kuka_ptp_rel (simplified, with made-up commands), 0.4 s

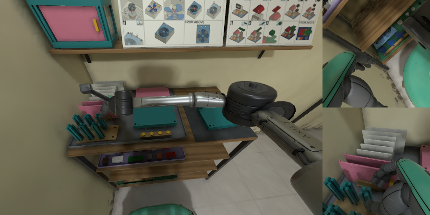R joints 88 12 -93 95 -143 52 -65, 504 205 923, 0 64 -77, 100 -1 -1, 31, tips 15 24 124, 23 70 125, 6 70 125, -10 40 66, -21 39 59. L joints -48 8 -2 85 10 10 -9, 68 249 468, 4 6 -100, -99 10 -3, 96, tips 15 12 123, 21 -106 124, 4 -106 125, -13 -107 122, -28 -104 102. Torso joints 229. Base. Head -6 36. Camera 148 -9 1284, 71 -9 -70, -11 -99 2

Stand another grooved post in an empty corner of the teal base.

R: PTP_REL {A1 -2.03, A2 -3.43, A3 -1.04, A4 -4.05, A5 -2.44, A6 -1.14, A7 1.00}
R: GRIP(30.6)
